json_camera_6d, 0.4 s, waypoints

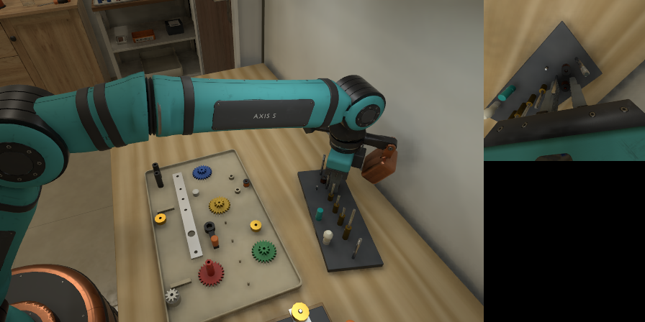R 222 52 735, 4 72 69, 41 -64 65, 22. Camera 1381, -4 -73 -69
{"arm": {"position": [0.222, 0.052, 0.735], "rotation": [-0.910, -0.259, 0.325, 0.413, -0.641, 0.647], "gripper": 0.022}}

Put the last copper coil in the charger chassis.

{"arm": {"position": [0.222, 0.043, 0.727], "rotation": [-0.910, -0.258, 0.324, 0.412, -0.640, 0.649], "gripper": 0.022}}
